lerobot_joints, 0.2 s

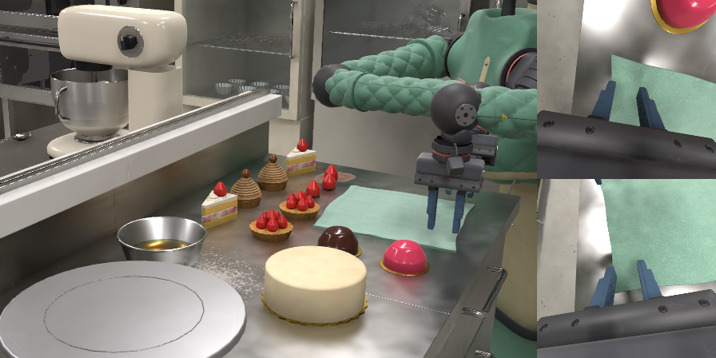R joints 86 -22 -85 88 47 -74 -118, 531 591 920, 45 53 -72, 77 -64 0, 32. L joints 128 84 -123 94 94 -94 -121, 657 745 917, 0 0 -100, 77 -64 0, 32. Torso joints 504. Camera 1344 1829 1402, -30 -90 -31, -95 30 3
{"right_j1.pos": 85.7, "right_j2.pos": -21.6, "right_j3.pos": -84.6, "right_j4.pos": 87.9, "right_j5.pos": 47.0, "right_j6.pos": -74.2, "right_j7.pos": -117.6, "right_grip.pos": 29, "left_j1.pos": 128.0, "left_j2.pos": 84.0, "left_j3.pos": -122.9, "left_j4.pos": 93.8, "left_j5.pos": 93.6, "left_j6.pos": -94.4, "left_j7.pos": -120.6, "left_grip.pos": 29, "t1.pos": 503.9}

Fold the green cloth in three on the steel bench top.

{"right_j1.pos": 85.6, "right_j2.pos": -22.4, "right_j3.pos": -84.4, "right_j4.pos": 85.4, "right_j5.pos": 51.3, "right_j6.pos": -75.2, "right_j7.pos": -120.7, "right_grip.pos": 29, "left_j1.pos": 127.1, "left_j2.pos": 84.3, "left_j3.pos": -122.9, "left_j4.pos": 94.0, "left_j5.pos": 93.3, "left_j6.pos": -93.4, "left_j7.pos": -120.7, "left_grip.pos": 29, "t1.pos": 504.1}
